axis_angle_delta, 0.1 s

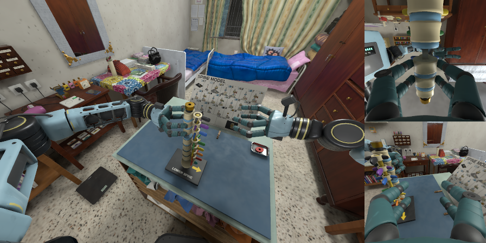R 474 -161 301, 52 81 -27, 84 -54 0, 62, tips 19 -39 131, 19 39 131, -19 39 131, -19 -39 131. L 429 24 295, -35 -94 1, 94 -35 1, 39, tips 18 28 131, 19 -28 130, -19 -27 131, -19 27 131. Base. Camera 135 9 580, 73 8 -68, 11 -99 0

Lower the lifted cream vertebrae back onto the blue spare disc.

right position: 0.1 0.0 0.0; gripper: 6.2; thumb: 0.0 0.0 0.0; index: 0.0 0.0 0.0; middle: 0.0 0.0 0.0; ring: 0.0 0.1 0.0
left position: 0.0 0.0 -1.4; rotation: 0.57 -0.69 0.44 0.1; gripper: 2.5; thumb: 0.0 -1.6 -0.4; index: 0.1 2.5 -0.9; middle: 0.1 2.5 -0.9; ring: 0.1 -2.4 -0.8
